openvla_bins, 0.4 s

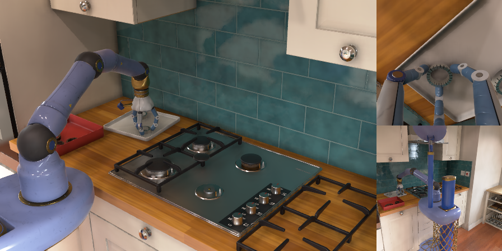R -182 13 2047, 3 91 42, 20 -42 88, 49, tips 0 -32 147, 29 16 147, -28 16 147. Base. Camera 882, -3 -91 -42

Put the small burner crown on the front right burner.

128 125 127 128 128 128 59 128 131 127 124 125 126 131 126 127 128 128 128
